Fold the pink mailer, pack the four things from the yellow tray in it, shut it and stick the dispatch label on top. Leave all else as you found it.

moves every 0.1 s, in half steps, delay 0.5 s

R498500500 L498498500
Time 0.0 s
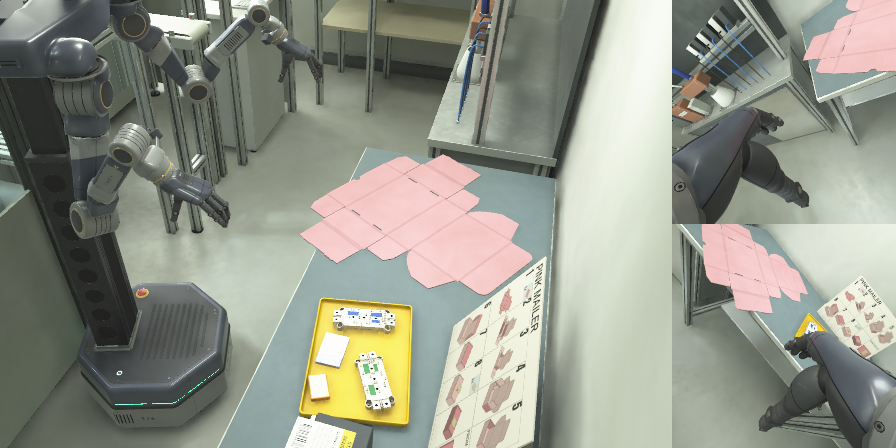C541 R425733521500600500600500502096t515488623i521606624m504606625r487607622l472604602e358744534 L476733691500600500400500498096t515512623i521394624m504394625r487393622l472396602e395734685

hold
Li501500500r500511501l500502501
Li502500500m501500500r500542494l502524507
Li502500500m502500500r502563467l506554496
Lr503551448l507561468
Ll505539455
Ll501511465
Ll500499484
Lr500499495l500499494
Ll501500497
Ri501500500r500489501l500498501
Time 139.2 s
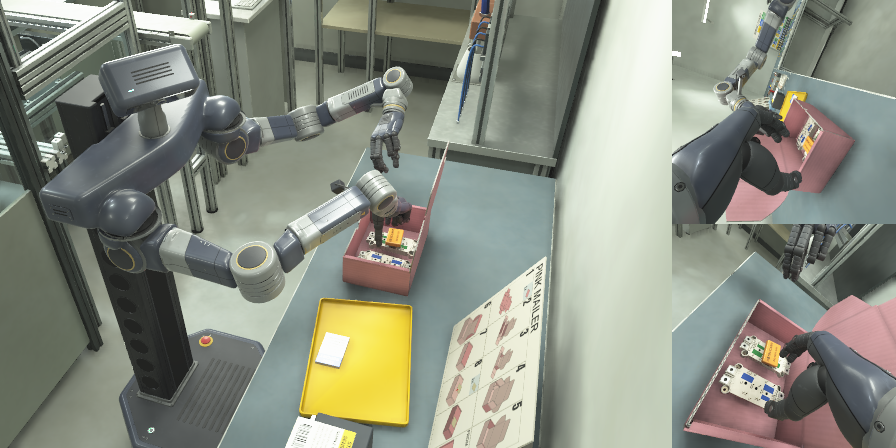C541 R531752525501600502545498589067t515506624i524588625m507588626r490540563l479539558e460714448 L539742585523584451558529576052t515487624i524420625m506420625r490460566l478461560e481743640

R472502445500534500500e449484464
R476504456500534500500e455480473
R477504462500536502500e460484478
R479504461500536500500e465494481
R479504461498536500500e470504482
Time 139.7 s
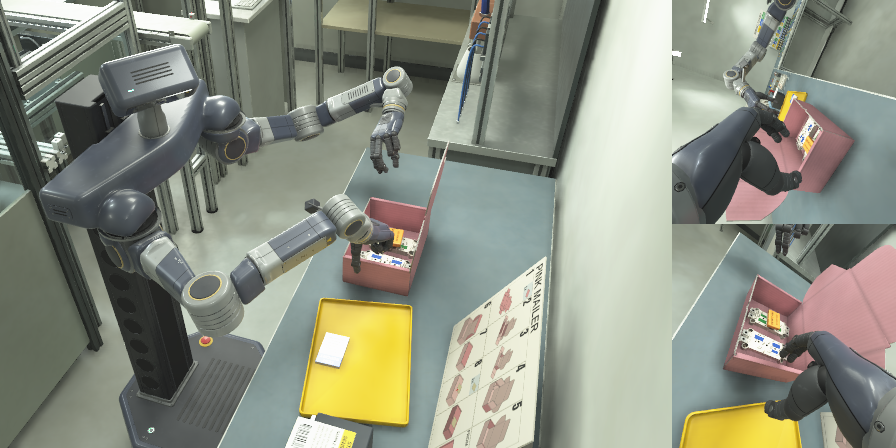C541 R520750503502600502561498579067t515506624i524588625m507588626r490540565l479539560e446712432 L539742585523584451558529576052t515487624i524420625m506420625r490460566l478461560e481743640

R479504461498536500500e474512483
R477504462500536500500e474512485
R477504462500536500500e477514487
R479504461500536500500e481520488
R479504461500536500500e483522489
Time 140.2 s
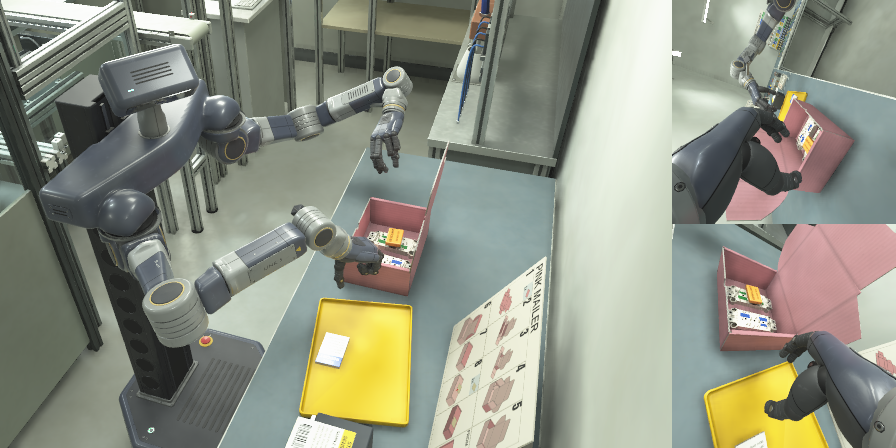C541 R514751490502600502584498554067t515506624i524588625m507588626r490540566l479539560e432708424 L539742585523584451558529576052t515487624i524420625m506420625r490460566l478461560e481742640

R479504461500536500500e484516491
R480504463500534500500e482500494
R478504464500534500500e481488496
R477510462498536500500e485498495
R479516461498536500500e493516495
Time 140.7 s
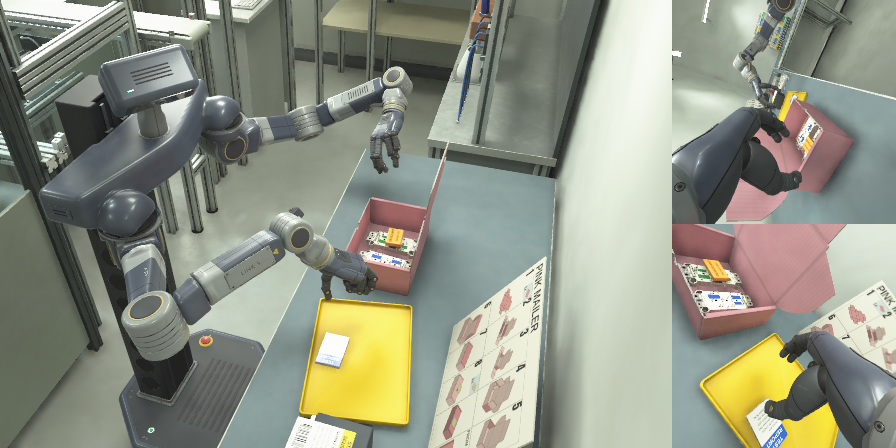C541 R509752479502600501598498522067t515506624i524588625m507588626r490540566l479539560e425711419 L539742585523584451558529576052t515487624i524420625m506420625r490460566l478461560e481742640

R487540470500530500500e499536494
R496574480500518500500e503546497
R500572490500508502500e506536501
R500534498
hold
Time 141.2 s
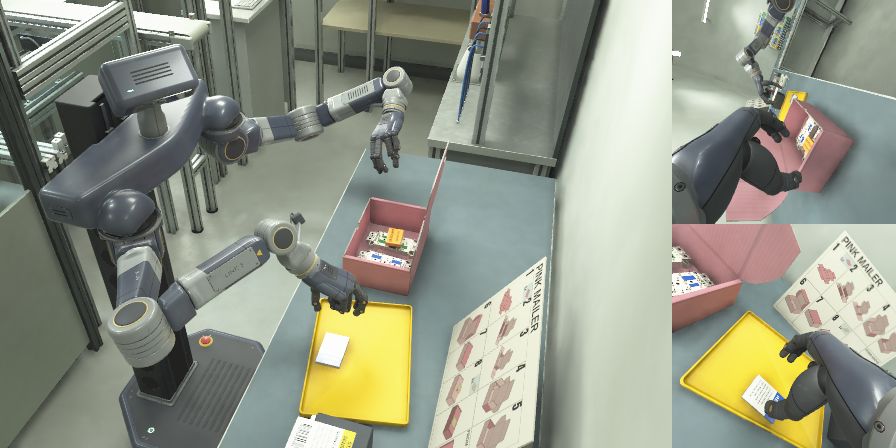C541 R503755468502600500599498484067t515506624i524588625m507588626r490540566l479539560e418714417 L539742585523584451558529576052t515487624i524420625m506420625r490460566l478461560e481742640

R496498501
hold
hold
hold
R500498498 L498498500
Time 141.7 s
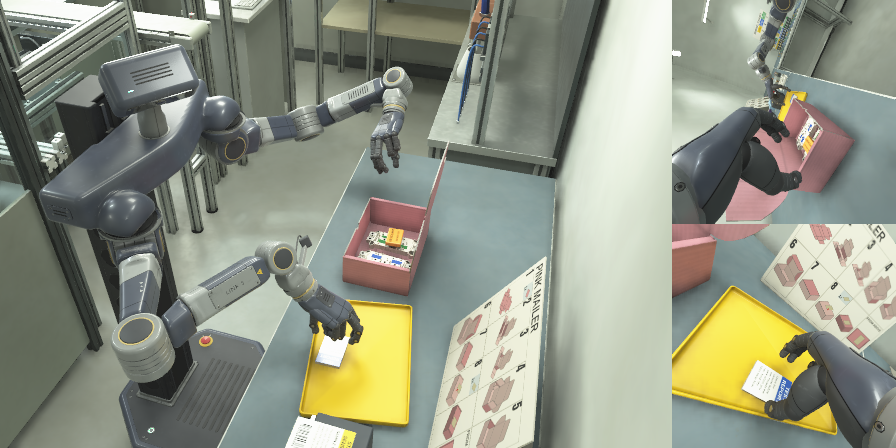C541 R502768464501600500596499472067t515506624i524588625m507588626r490540566l479539560e419721416 L539742585523584451558529576052t515487624i524420625m506420625r490460566l478461560e481743640

hold
R498498498
hold
hold
R498528498500496498500t500501500i500499500
R500554498500492498500t500506500i499497500m500497499
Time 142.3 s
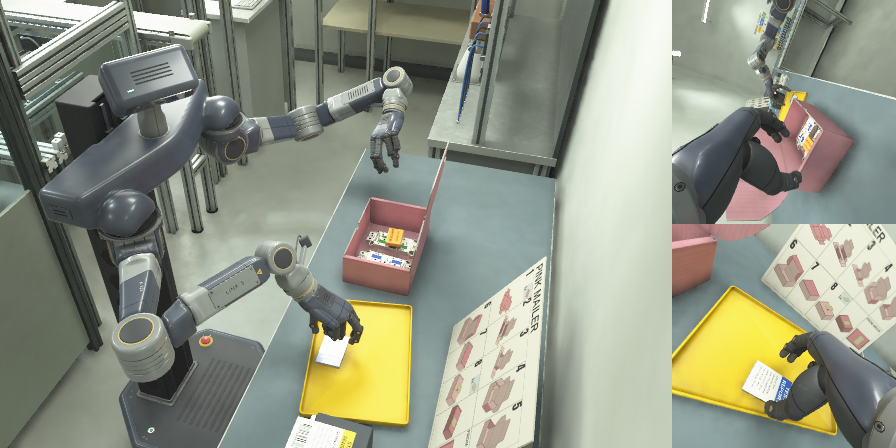C541 R502768464501600500596499472067t515506624i524588625m507588626r490540566l479539560e419721416 L539742585523584451558529576052t515487624i524420625m506420625r490460566l478461560e481742640

R500542500500494500500t500502500i500498500m500498500
R500518500t500506500i500496500m500497500 L498498498
R498516500t500498500i500501500m500499500e505502503
R496520501t500498500i500501500
R496514501m500501500
hold
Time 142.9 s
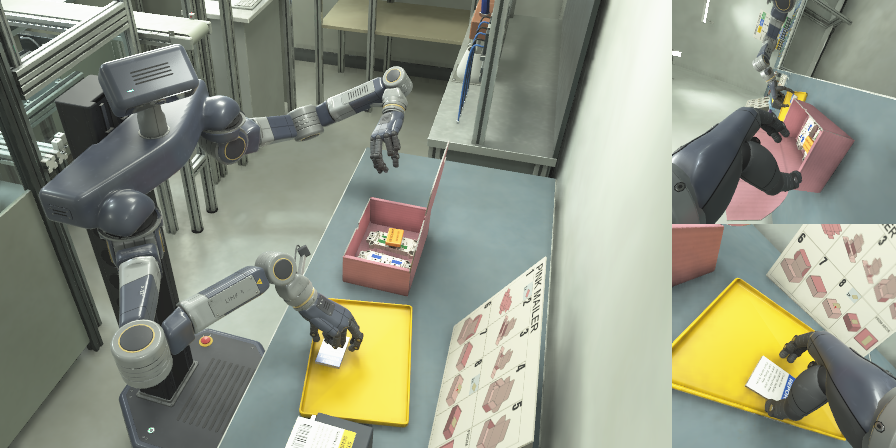C541 R502775464502600500597498476063t515509624i524586625m507587625r490540566l479539560e417725416 L539742585523584451558529576052t515487624i524420625m506420625r490460566l478461560e481742640

hold
Rt501504500i500495500m500496500
Rt501505500m500495500
Ri500495500m500495500
Rt501505500i500495500m500495500
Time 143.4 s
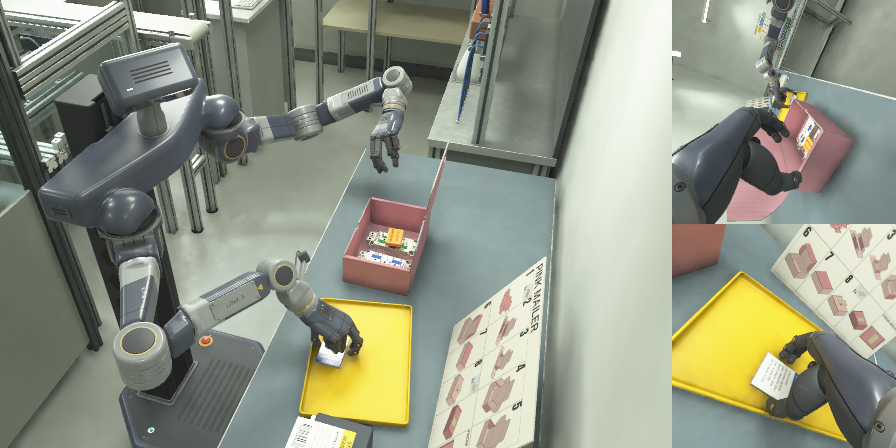C541 R503778464502600500597498476062t514509624i524586625m507586625r490540566l479539560e418727416 L539742585523584451558529576052t515487624i524420625m506420625r490460566l478461560e481742640

Rt501505500i500495500m500495500
Ri500495500m500495500
Rt501501500i500501500m500495500
Rt501503500i500499500m500499500
Rt501508500i499497500m500498500r500500499l500500499
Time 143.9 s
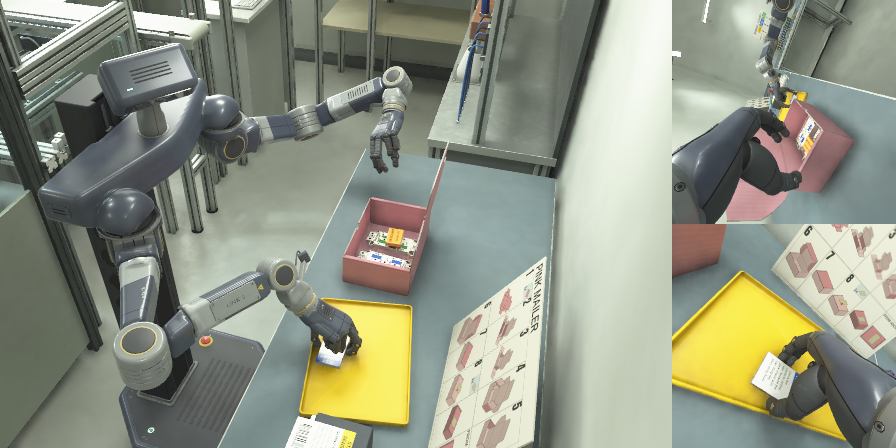C541 R502778464501600500597499476055t514510624i524580625m507581625r490540566l479539560e418727416 L539742585523584451558529576052t515487624i524420625m506420625r490460566l478461560e481742640

Rt501511500i499495500m500498499r500500497l501500497
R498500498
R500464498t501511499m500496499r500500497l501501497
R500420498t501511499i500495499r500500497l501501497
R499398504e505442503
R501402514r500500497l500500498e516444509
R511426543500502500500e543452519
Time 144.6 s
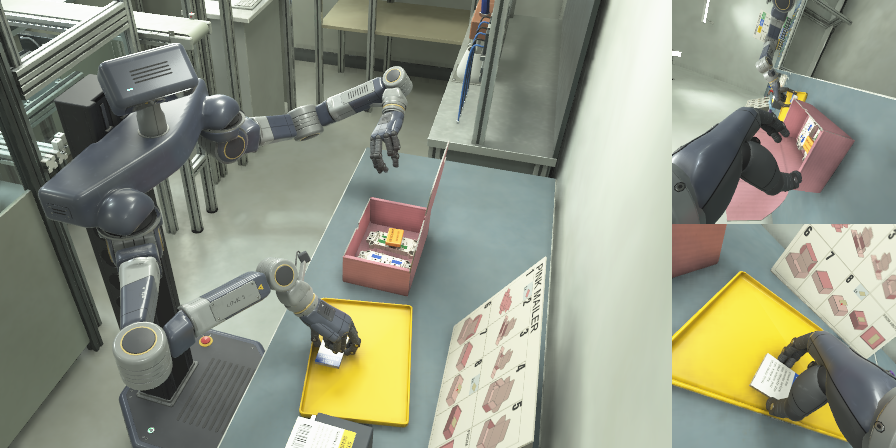C541 R502778464501600500597499476052t514510624i524577626m507577625r490540564l479539558e418727416 L539742585523584451558529576052t515487624i524420625m506420625r490460566l478461560e481742640

R521454571500504500500m499495499r500501497l500500498e570460532
R527476588500504500500e585468545
R529486594500504500500
R530492594500504500500r499501499l500501499
R532494593500504498500e582484568
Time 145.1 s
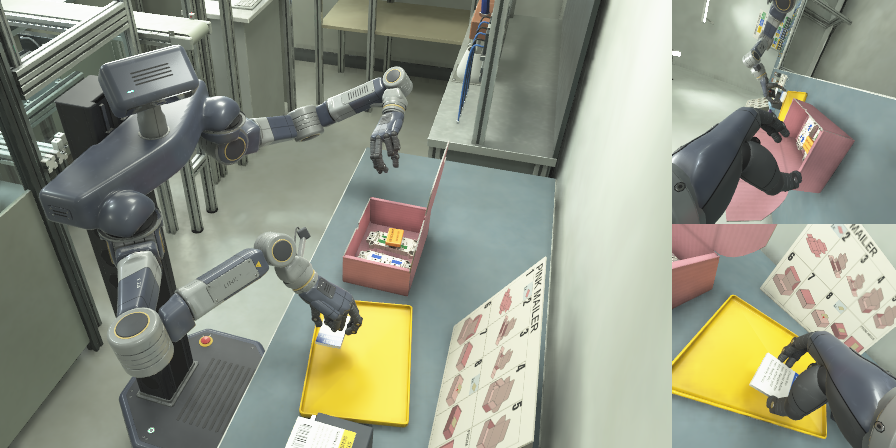C541 R503759465502600500597498476051t515512624i524578625m507577625r490540560l479540554e419716417 L539742585523584451558529576052t515487624i524420625m506420625r490460566l478461560e481743640

R538494590e575486574
R541496587500502498500r500501499l500501499e570492577
R545498586500502500500e565498582
R547498586500502500500e557500586
R545496586502502498500e550502588
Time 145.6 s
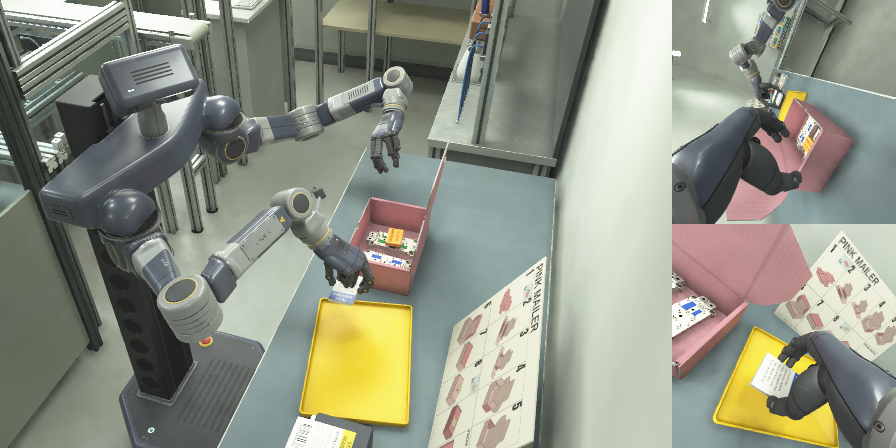C541 R512752491501600500596499472050t515512624i524578625m506577625r490541557l479540552e446707433 L539742585523584451558529576052t515487624i524420625m506420625r490460566l478461560e481742640

R544500582502502498500e543506587
R542524571e535518578
R539552555t500509499r500501500e528532564
R525576531e521542540
R511586512e511544514
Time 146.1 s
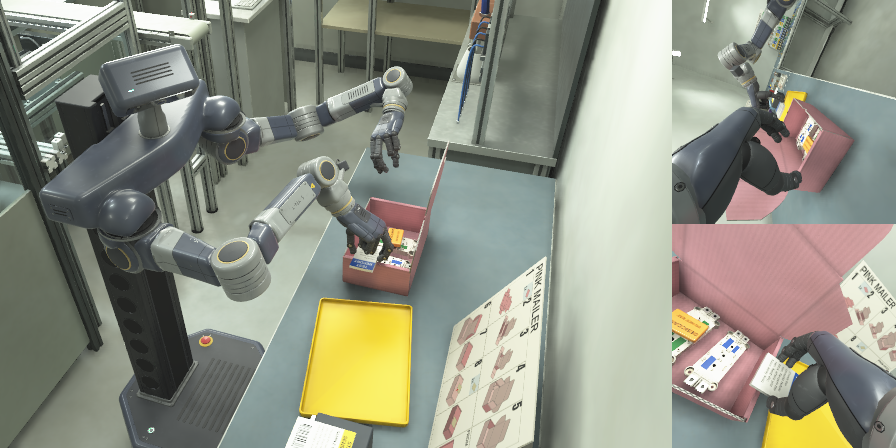C541 R525751516501600499595499470050t515512624i524578625m506577625r490542556l478542551e463706456 L539742585523584451558529576052t515487624i524420625m506420625r490460566l478461560e481742640

R502566500
R498536498
R496514499
R496504499
hold
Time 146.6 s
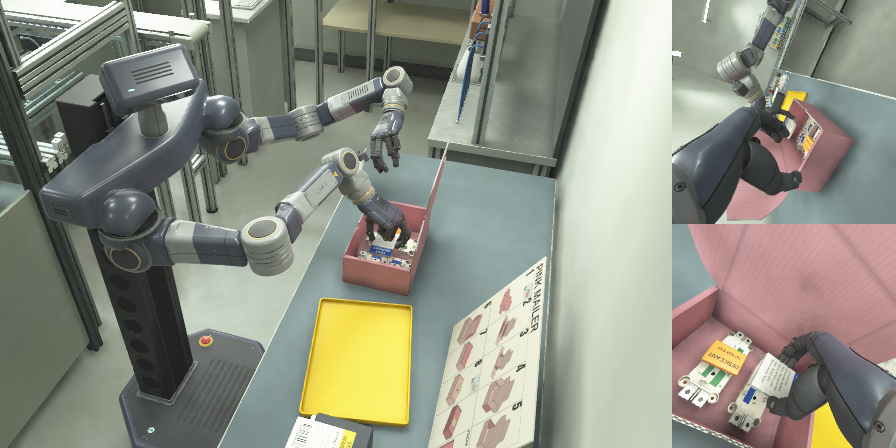C541 R535762531501600499595499469051t514512624i524577625m506577625r490543556l478542551e469712470 L539742585523584451558529576052t515487624i524420625m506420625r490460566l478461560e481742640

R497498497500502500500
R498498498
hold
Rt500507500i500496500m500497500 Lt500504500i500496500m500495500
Rt500503500i500499500m500499500 Lt500510500i500490500m500489500
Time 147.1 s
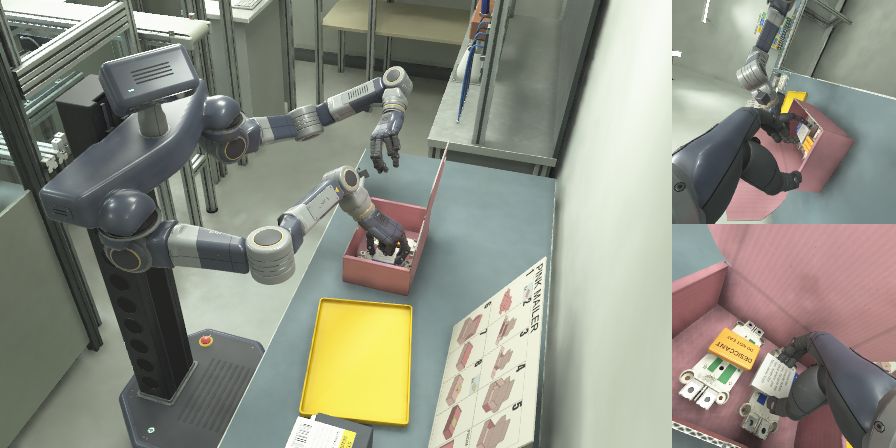C541 R535772531502600500595498469051t514512624i524577625m506577625r490543556l478542551e470717470 L539742585523584451558529576052t515487624i524420625m506420625r490460566l478461560e481742640

Rt500499500i500501500m500501500
Rt500498500i500502500m500502500 Li500494500
Rt500497500i500503500m500503500
Rt500496500i500504500m500504500
Rt501497500i500507500m500507500r500499502l500498504
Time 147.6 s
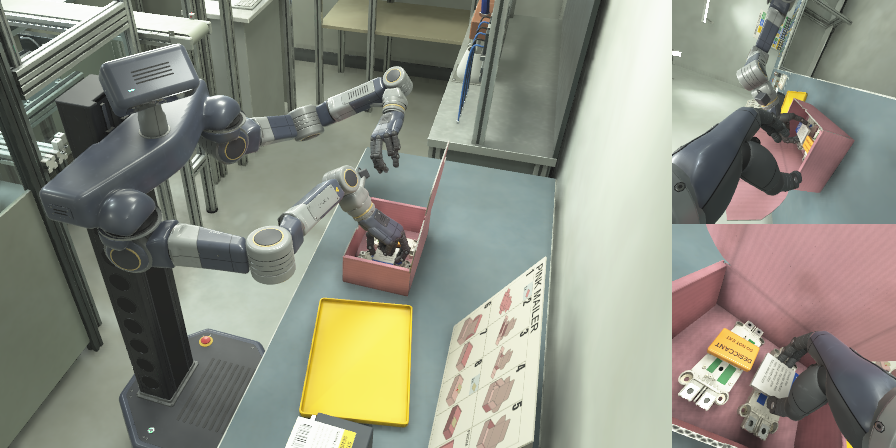C541 R535772531502600499595498468051t514512624i524577625m506577625r490543556l478542551e470717470 L539742585523584451558529576054t515488624i524419625m506419625r490460566l478461560e481742640

Rt501499500r500498506l500499503
Rr500499504l501498506
hold
R498496498r500500502l500500503
R498484498l500500502
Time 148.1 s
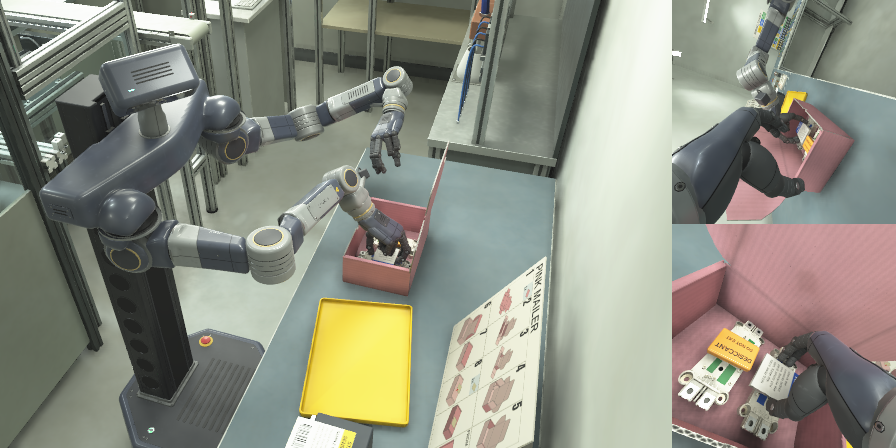C541 R535772531502600499595498468059t514507624i524582625m506581625r490543556l478542551e470717470 L539742585523584451558529576072t515497624i524410625m506409625r490460566l478461560e481742640

R498470498r500500502 L497496497498498500500
R498454498r500500502 L501488487492492510500
R498440498r500500502l501500501e497470505 L507480476486486519500
R494436493500498498500r500500502e493466495 L508476472482484522500
R491438486499496496500e491470486 L508476470482482522500
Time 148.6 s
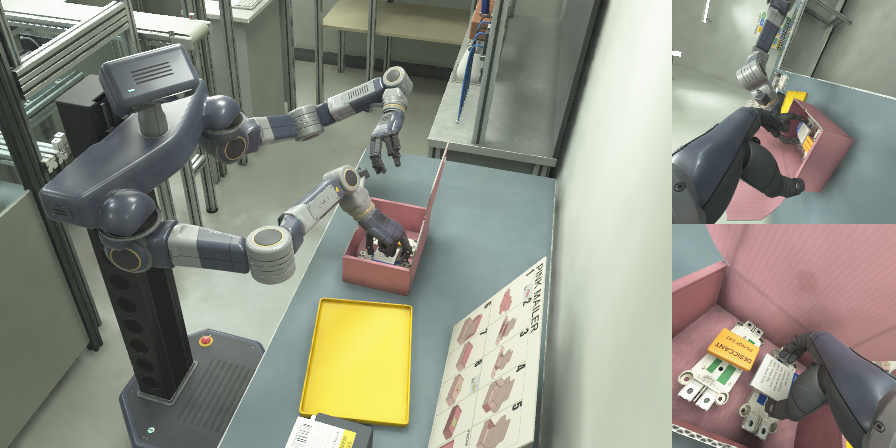C541 R535772531502600499595498468064t515507624i524586625m506586625r490541561l479539557e470717470 L539742585523584451558529576072t515497624i524410625m506409625r490460566l478461560e481742640

R483450469497492495500r500499501e484476463 L508476470482482522500
R474466455496486491500r500499501e478482443 L508474472482482522500
R470478445496484489500e471488431 L508474472482482522500
R469482443496484489500e466492430 L508476470480482523500
R469486443496484489500e462494430 L506476470480482523500
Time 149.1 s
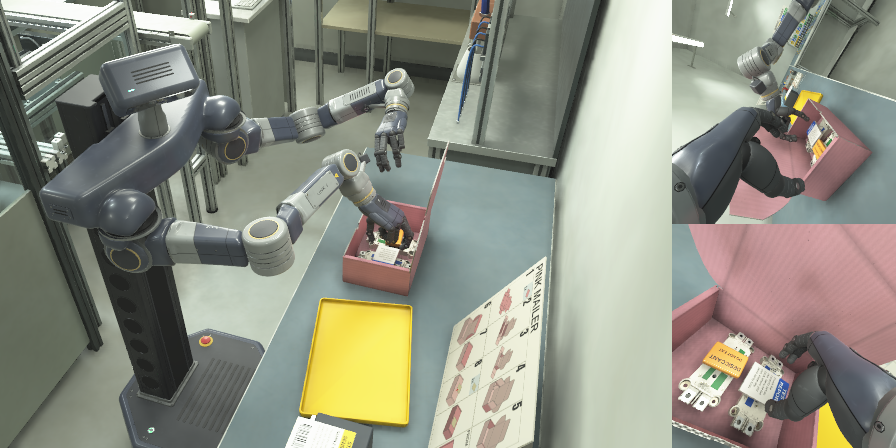C541 R535759531502600499595498469064t515507624i524586625m506586625r490541564l479539559e469710470 L541738581518581445547543578072t515497624i524410625m506409625r490460566l478461560e482744638

R469486443496482489500e456496430 L506476472482482522500
R469486443496482489500e452502431 L507478474482482522500
R469486441496484489500e447502434 L506478472482482522500
R469488441496484489500e441500437 L508476472482482522500
R469488441496484489500 L508476470480482523500
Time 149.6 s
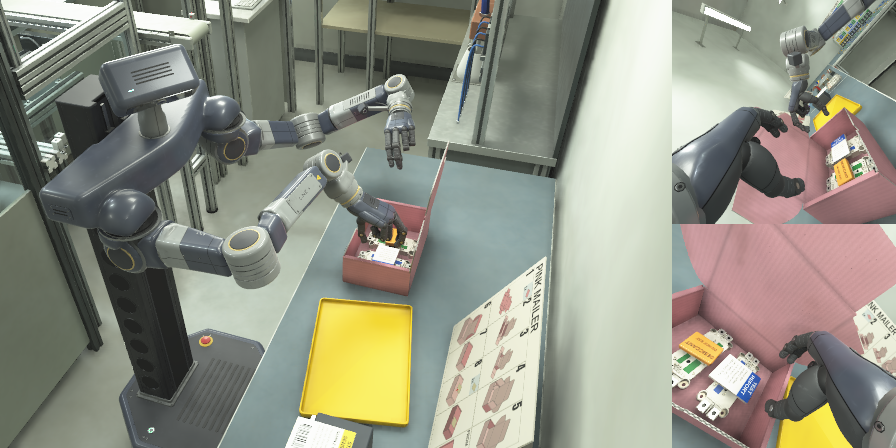C541 R528749517513599496598487483064t515507624i524586625m506586625r490540566l479539559e459705450 L544731572510573433518565574072t515497624i524410625m506409625r490460566l478461560e482749636

R469486443496484489500 L506476470480482523500
R469486443496482489500 L506476472482482522500
R471488443496482489500 L506478472482480522500e490514502
R469488441496484489500e428548452 L506478472482480522500e490512502
R469486441496484489500e425554457 L506476472482482520500e492510500
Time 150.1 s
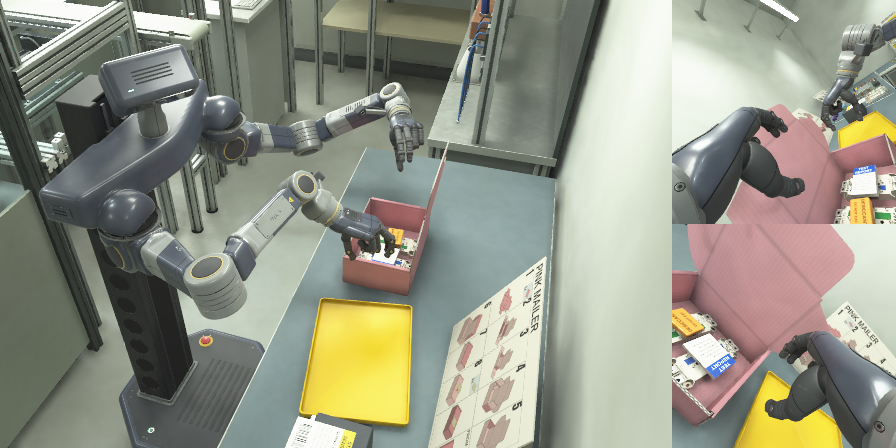C541 R521746501525597495597475500064t515507624i524586625m506586625r490540566l479539559e443705432 L546724564507563423490578562072t515497624i524410625m506409625r490460566l478461560e480754635

R471488441495484487500e417538465 L506478470482482522500
R471488443495484487500 L506478470482482522500
R472488447496484489500 L505478474482482520500
R481492467 L503486485488488513500
R494498489500496498500
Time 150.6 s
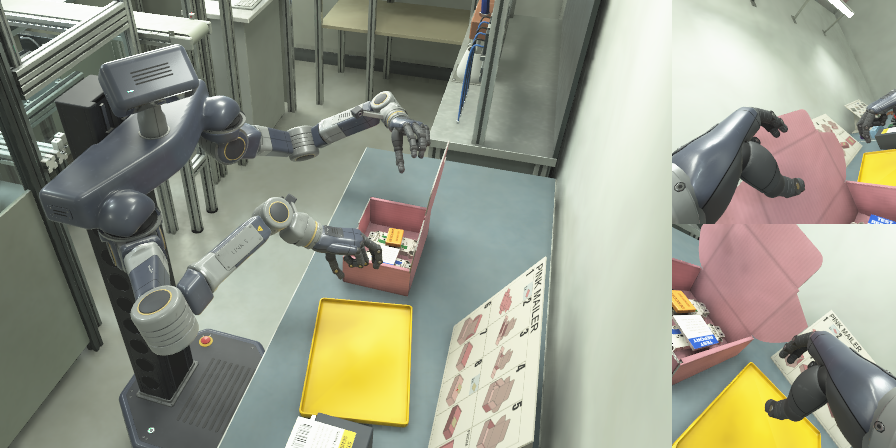C541 R513742486537593495592464516064t515507624i524586625m506586625r490540566l479539559e422714418 L549718556509551414463582544072t515497624i524410625m506409625r490460566l478461560e478758635

R500500502
hold
hold
hold
R496498501 L494498499
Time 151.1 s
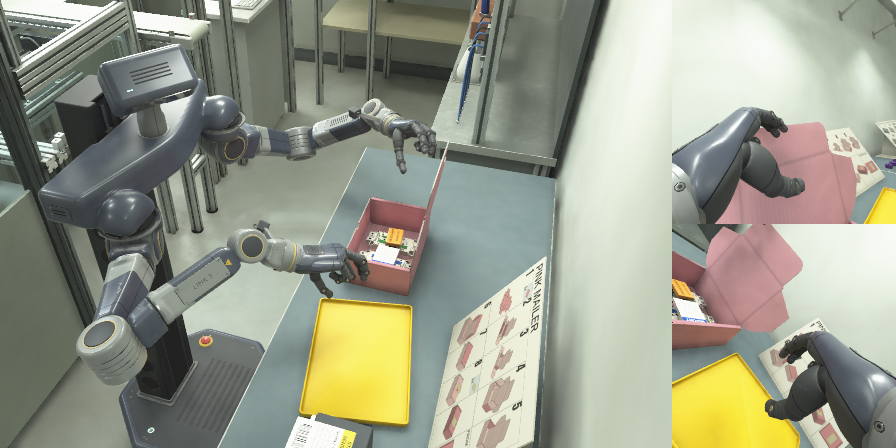C541 R507739473546589497586457528064t515507624i524586625m506586625r490540566l479539559e406720414 L550713549513541410444578527072t515497624i524410625m506409625r490460566l478461560e477758636

R496500501
L496498501
hold
hold
B500501500
